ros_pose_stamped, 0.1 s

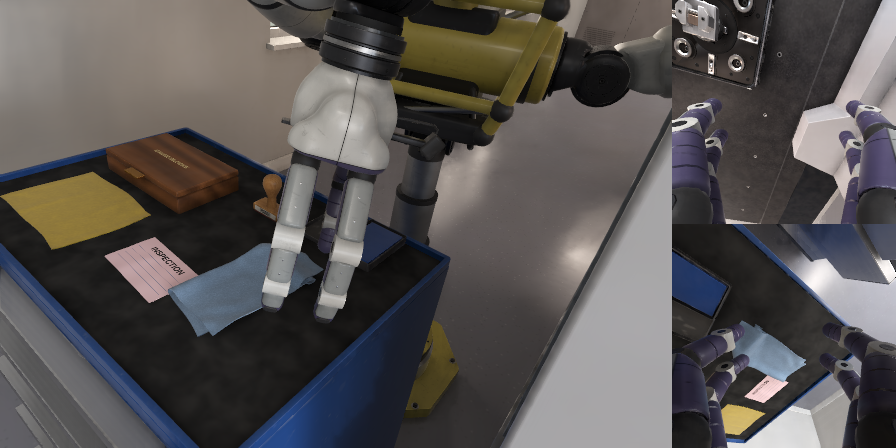R 842 21 71, 18 -9 -98, 91 40 13, 130, tips 30 -78 234, 29 77 235, -29 78 234, -29 -78 235. L 517 868 134, 0 0 -100, 0 -100 0, 202, tips 29 117 235, 29 -117 234, -29 -117 234, -29 117 234. Camera 1250 206 417, -79 -29 -54, -40 91 10
right_pose: {position: {x: 0.8418, y: 0.0215, z: 0.0708}, orientation: {x: 0.548, y: 0.830, z: 0.014, w: 0.101}}
right_gripper: {position: 0.1297}
right_thumb: {thumb_x: 0.0296, thumb_y: -0.0780, thumb_z: 0.2345}
right_index: {index_x: 0.0295, index_y: 0.0773, index_z: 0.2348}
right_middle: {middle_x: -0.0295, middle_y: 0.0778, middle_z: 0.2343}
right_ring: {ring_x: -0.0295, ring_y: -0.0778, ring_z: 0.2349}
left_pose: {position: {x: 0.5173, y: 0.8676, z: 0.1337}, orientation: {x: -1.000, y: 0.000, z: 0.000, w: 0.001}}
left_gripper: {position: 0.2017}
left_thumb: {thumb_x: 0.0295, thumb_y: 0.1169, thumb_z: 0.2345}
left_index: {index_x: 0.0295, index_y: -0.1169, index_z: 0.2345}
left_middle: {middle_x: -0.0295, middle_y: -0.1169, middle_z: 0.2345}
left_ring: {ring_x: -0.0295, ring_y: 0.1169, ring_z: 0.2345}

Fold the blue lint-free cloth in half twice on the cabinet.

right_pose: {position: {x: 0.8458, y: 0.0209, z: 0.0707}, orientation: {x: 0.593, y: 0.800, z: 0.020, w: 0.083}}
right_gripper: {position: 0.1296}
right_thumb: {thumb_x: 0.0296, thumb_y: -0.0779, thumb_z: 0.2347}
right_index: {index_x: 0.0295, index_y: 0.0777, index_z: 0.2348}
right_middle: {middle_x: -0.0295, middle_y: 0.0777, middle_z: 0.2347}
right_ring: {ring_x: -0.0295, ring_y: -0.0782, ring_z: 0.2349}
left_pose: {position: {x: 0.5171, y: 0.8675, z: 0.1336}, orientation: {x: -1.000, y: 0.000, z: 0.000, w: 0.000}}
